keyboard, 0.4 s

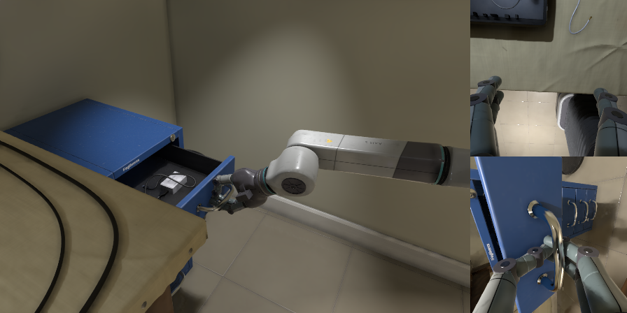R -33 498 581, -69 62 38, 54 79 -30, 0, tips 0 -2 141, 12 1 145, -12 1 145. L -332 220 -184, 0 100 0, 49 0 87, 126, tips 0 75 145, 12 -74 147, -12 -74 147. Camera 1043, 1 55 84, 100 -3 0

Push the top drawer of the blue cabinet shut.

R> a25 w14 thumb 0 -10 5 index 0 8 4 middle 0 9 5
